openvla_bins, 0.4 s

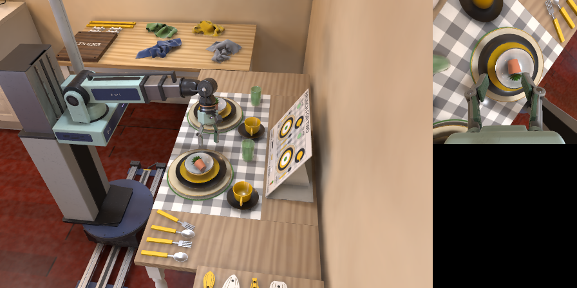R -33 -11 1503, 1 94 34, -86 18 -47, 62. Camera 1181, -4 -73 -68

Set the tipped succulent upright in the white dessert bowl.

101 133 133 113 135 93 165
